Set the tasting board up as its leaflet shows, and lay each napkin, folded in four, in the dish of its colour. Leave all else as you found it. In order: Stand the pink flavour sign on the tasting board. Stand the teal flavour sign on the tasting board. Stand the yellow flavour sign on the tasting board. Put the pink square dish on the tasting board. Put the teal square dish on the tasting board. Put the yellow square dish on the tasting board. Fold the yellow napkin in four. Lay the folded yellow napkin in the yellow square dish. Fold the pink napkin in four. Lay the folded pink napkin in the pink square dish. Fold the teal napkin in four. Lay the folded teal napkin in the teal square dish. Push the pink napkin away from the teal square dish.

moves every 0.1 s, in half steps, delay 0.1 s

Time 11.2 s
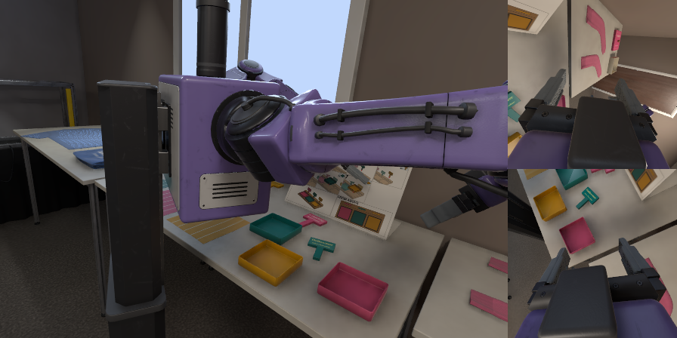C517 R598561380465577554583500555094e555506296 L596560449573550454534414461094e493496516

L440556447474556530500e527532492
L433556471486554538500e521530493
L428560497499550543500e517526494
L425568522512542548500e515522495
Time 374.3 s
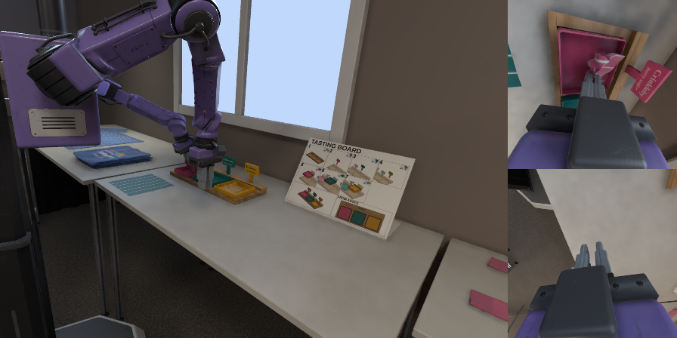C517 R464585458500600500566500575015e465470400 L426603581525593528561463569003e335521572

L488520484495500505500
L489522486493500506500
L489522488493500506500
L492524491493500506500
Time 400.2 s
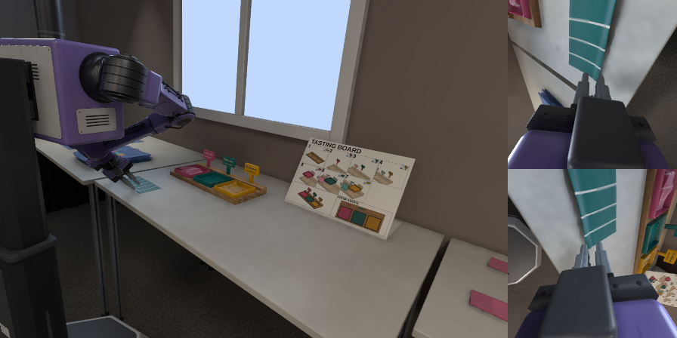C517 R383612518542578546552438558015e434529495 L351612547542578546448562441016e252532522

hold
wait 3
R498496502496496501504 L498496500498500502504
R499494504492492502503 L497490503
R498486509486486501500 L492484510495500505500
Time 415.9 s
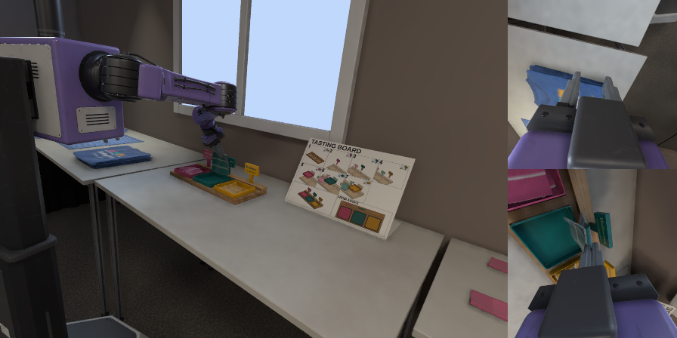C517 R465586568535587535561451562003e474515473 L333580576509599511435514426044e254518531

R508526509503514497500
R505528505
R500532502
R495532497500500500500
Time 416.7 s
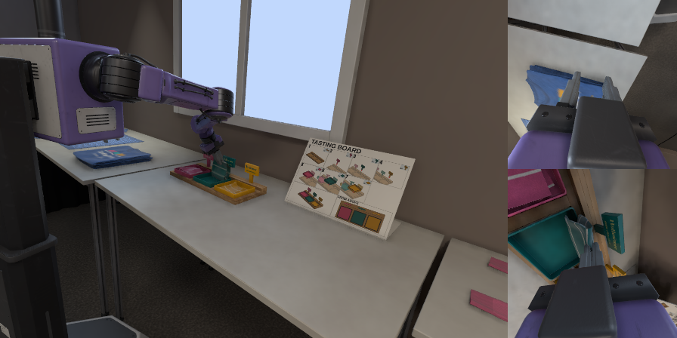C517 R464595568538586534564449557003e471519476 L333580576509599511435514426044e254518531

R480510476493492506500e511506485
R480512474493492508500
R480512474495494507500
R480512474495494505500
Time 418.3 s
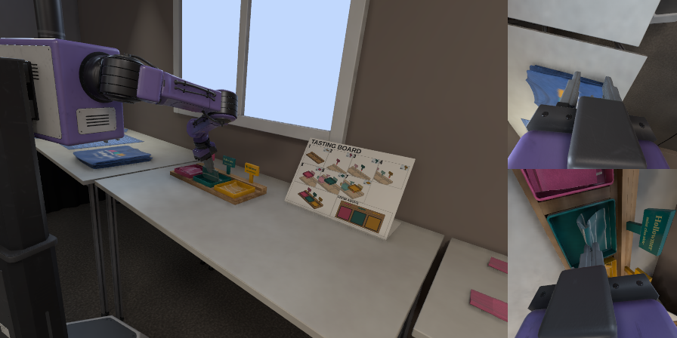C517 R455602557525593528562463569003e474521471 L333580576509599511435514426044e254518531

R500502498
R497506495498500500500
R494510489496500501500
R491514486495500503500e499512496
R490518482495500505500
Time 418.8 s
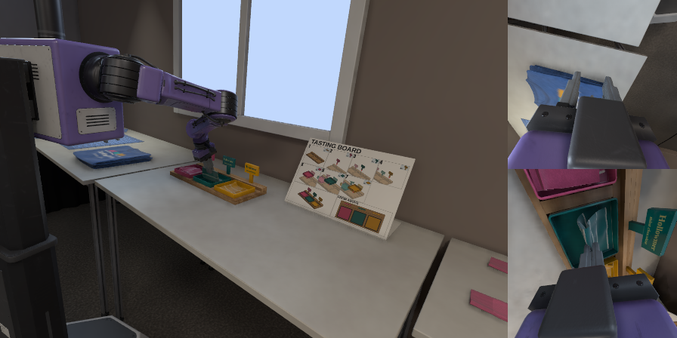C517 R454603556524593527562464570003e474521471 L333580576509599511435514426044e254518531

R490522482495500505500
R490522484495500505500
R489524486495500505500
R489526488493500506500
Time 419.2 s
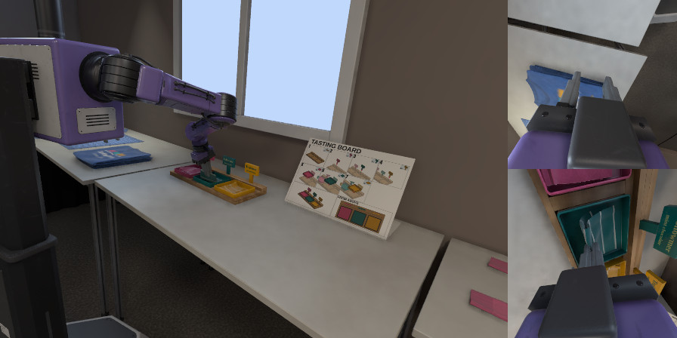C517 R452607554522594525563467571003e474523470 L333580576509599511435514426044e254518531

R490526490493500506500
R492526493
R495522497497500503500
R498518498
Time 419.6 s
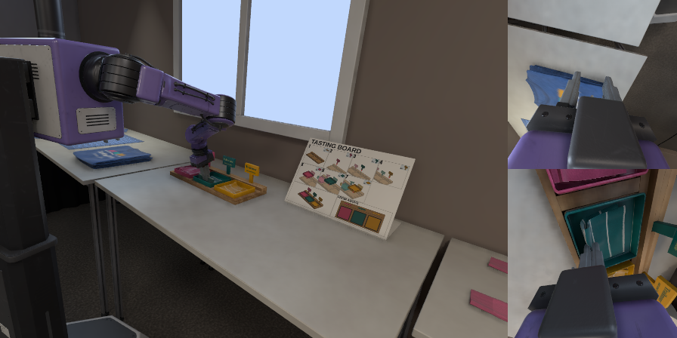C517 R451612552519596521564472572003e473525471 L333580576509599511435514426044e254518531

R500512498
hold
hold
hold
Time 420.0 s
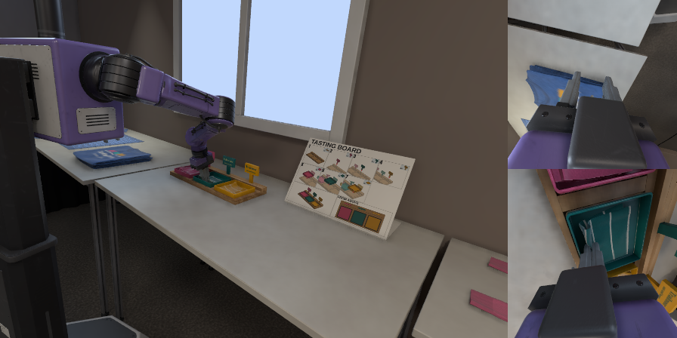C517 R450614552518596520564473572003e472526471 L333580576509599511435514426044e254518531

R500502500500500500514
R500502500500500500507
hold
hold
hold
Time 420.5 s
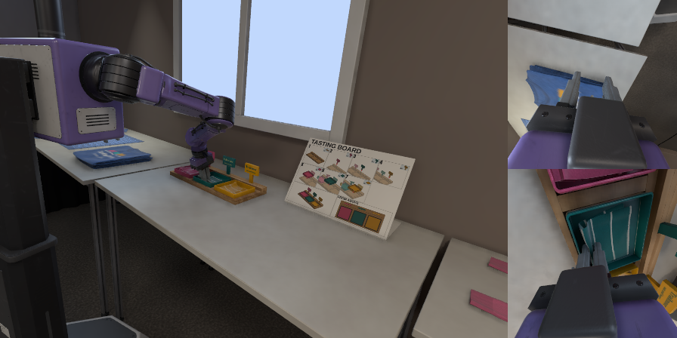C517 R450614552518596520564473572010e472526471 L333580576509599511435514426044e254518531

hold
R500496500
R500492500
R500486498498500502500
R497482497495500505500
R495478495493500508500e503496497
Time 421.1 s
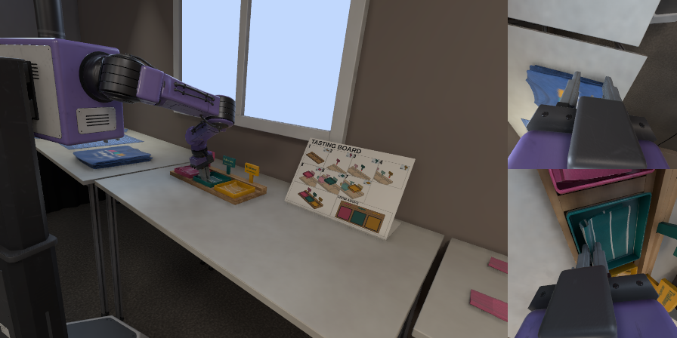C517 R450613552518596520564473572010e472525471 L333580576509599511435514426044e254518531

R490476492491500508505e503496497
R491478488491500506500
R491478488
R494476489497500503500
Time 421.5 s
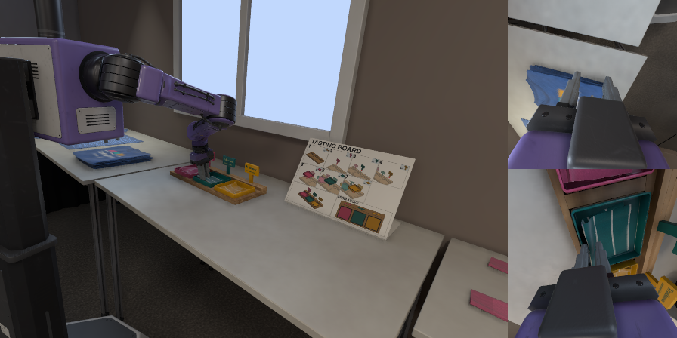C517 R449609550514598515565479573015e473524471 L333580576509599511435514426044e254518531

R494474491
R496474491
R494476493500500500504
R495476495
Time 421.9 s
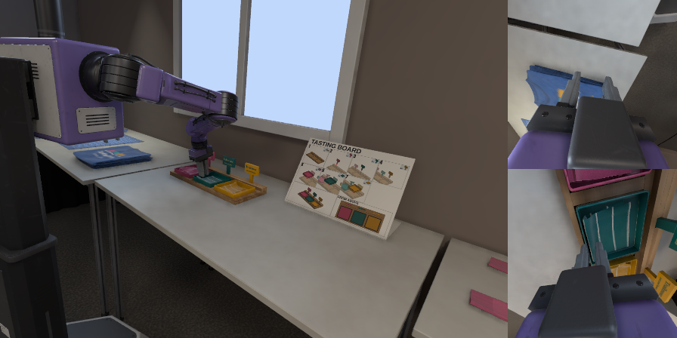C517 R448604548513598515565481573015e475522470 L333580576509599511435514426044e254518531

R494476493502500498503
R494474493
R494474491
R494476493e507494494
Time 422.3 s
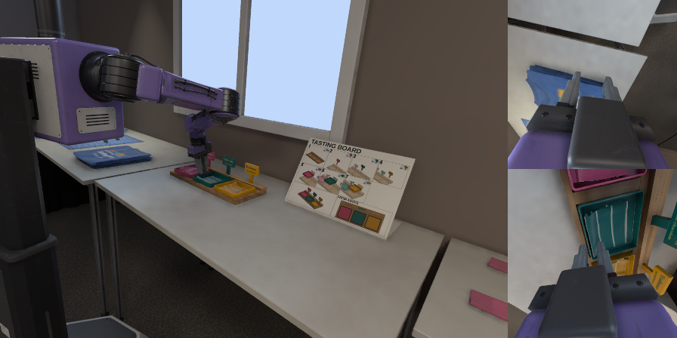C517 R447600548514598516565479573021e476519469 L333580576509599511435514426044e254518531

R492478493500500500503
R495482497
R496484499
hold
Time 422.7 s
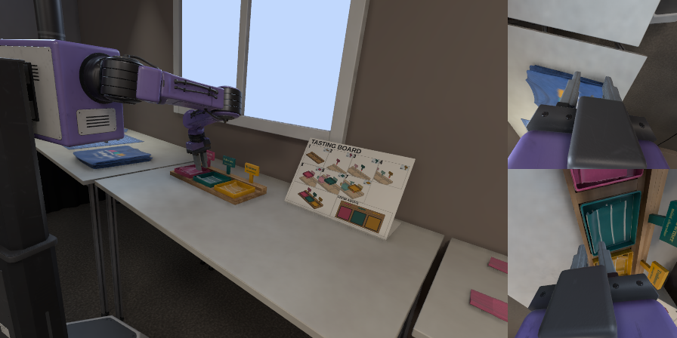C517 R446597547514598516565479573024e477518468 L333580575509599511435514426044e254518531

R498496498
hold
hold
R497500507500500500503
R491500516502500500495
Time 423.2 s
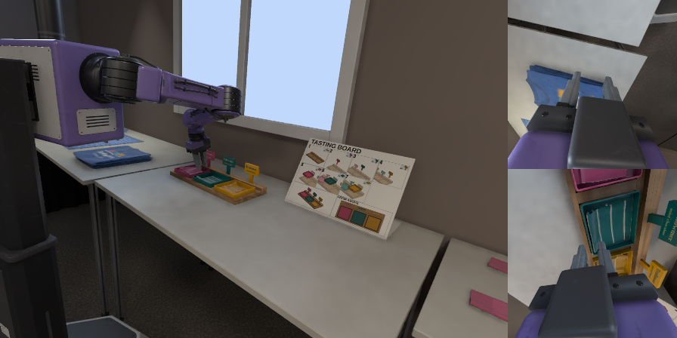C517 R446596546514598516565479573024e477517468 L333580576509599511435514426044e254518531

R484500530502500498500
R476500542503500497490
R468498552503500497500e462508543
R463498557505500497496e456510544
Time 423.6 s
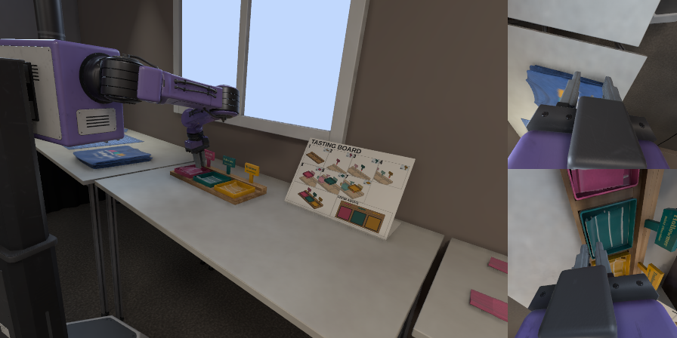C517 R443596551515598516565478573015e474517472 L333580575509599511435514426044e254518531

R463498557505500497500e454510544
R469502556505500495500e454508543
R476506558505500495500e451512541
R480512559505500495496
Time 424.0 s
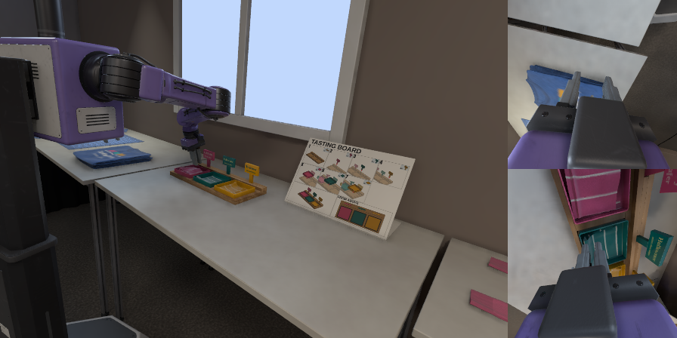C517 R438596560517597519564475572011e467519480 L333581576509599511435514426044e254518531

R484520561507500496500
R490528559507500496500
R496534556507500496500
R499538553505500495495
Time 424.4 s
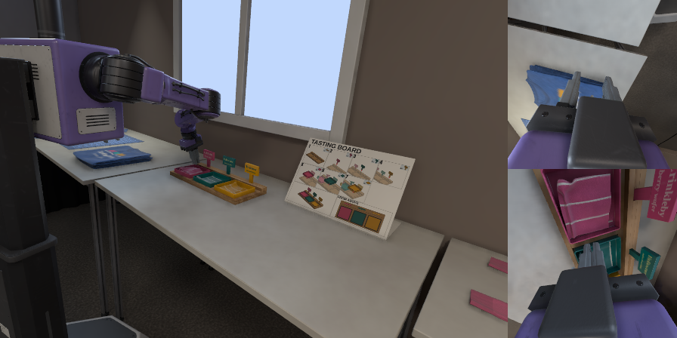C517 R435599571519596521564471571005e458522486 L333580576509599511435514426044e254518531

R500540549505500495500
R502538547505500495500
R502530538505498497500
R502522528
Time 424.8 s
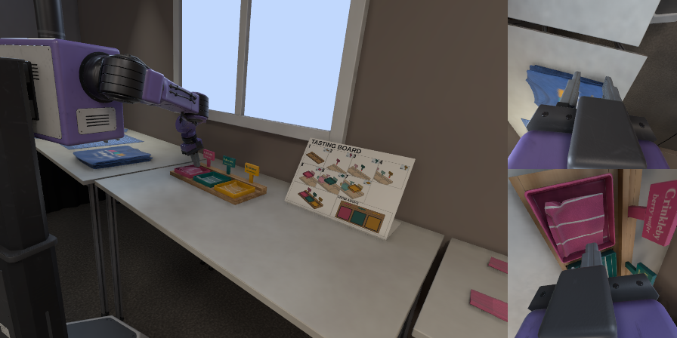C517 R435605580522595523563468571000e447526491 L333580576509599511435514426044e254518531

R501512516504500499500
hold
hold
hold
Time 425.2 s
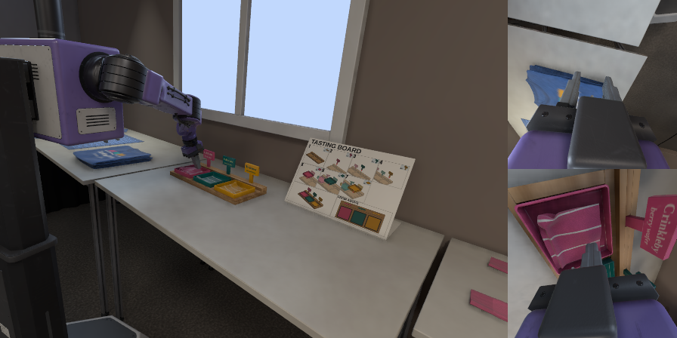C517 R435608583522594525563466570000e441528493 L333580576509599511435514426044e254518531

R500500500
R500502502
R500506500
R500510500
R498512500
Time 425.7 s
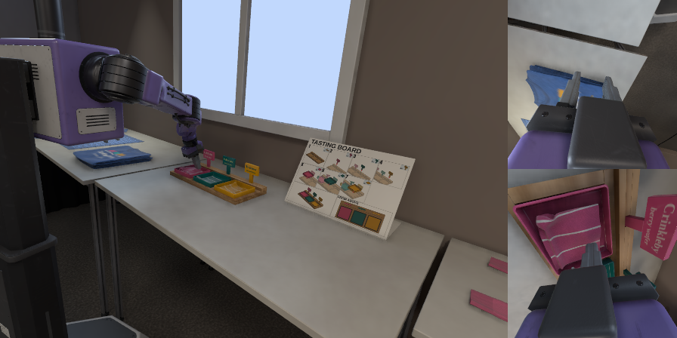C517 R435608584523594525563466570000e441528493 L333580576509599511435514426044e254518531

R498514500
R498514502
R500514502
R500514502
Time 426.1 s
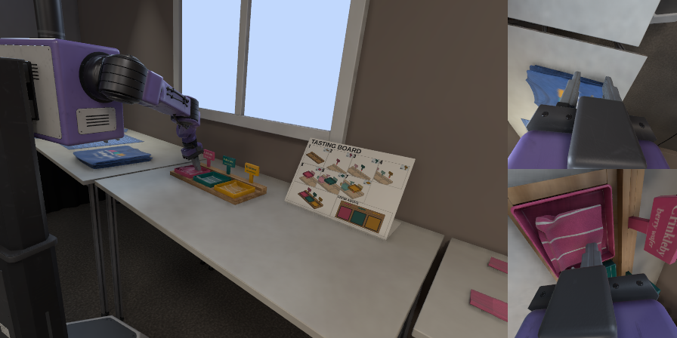C517 R435611584523594525563466570000e439529493 L333580576509599511435514426044e254518531

R500514500
R500514500
R500514500
R500512502
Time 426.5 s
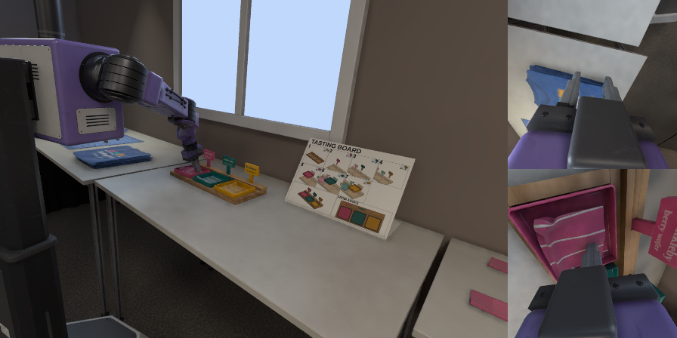C517 R435613584523594525563466570000e436530493 L333580576509599511435514426044e254518531

R500512500
R500510500
R500508498
hold
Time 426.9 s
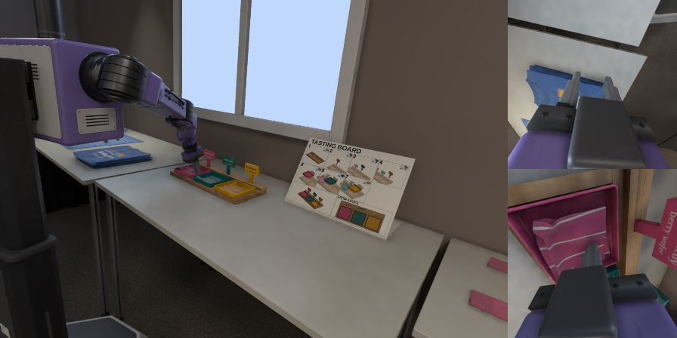C517 R435615584523594526563466570000e435531494 L333580576509599511435514426044e254518531

hold
R500508500
R500506500500498500500
R500506502500496500500
R501506504
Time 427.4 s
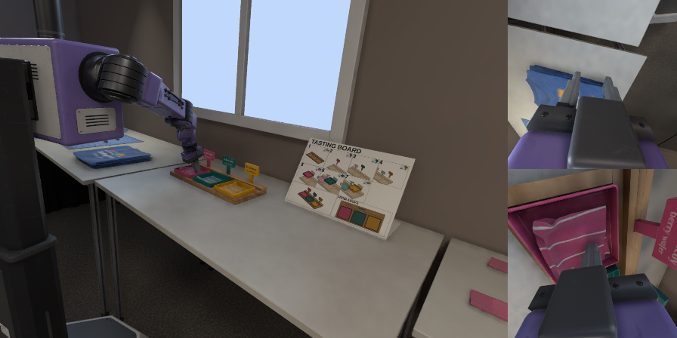C517 R435615584523594526563465570000e434531494 L333580575509599511435514426044e254518531

R501506504498496500500
R501506504498494500500
R503506505
R503506505500494500500
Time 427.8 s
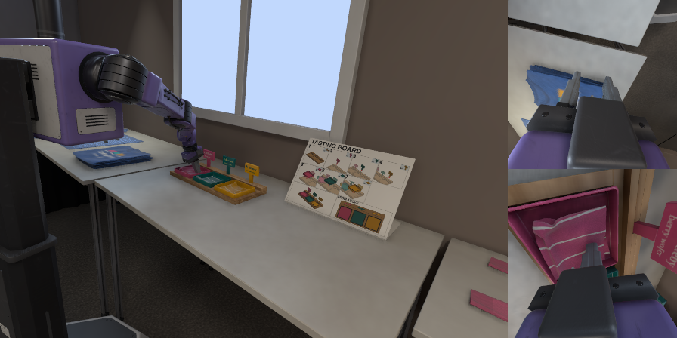C517 R435615585522594526560466572000e433532494 L333580575509599511435514426044e254518531

R506506507500494502500
R505506505
R506506507500494500500
R505506505500494500500
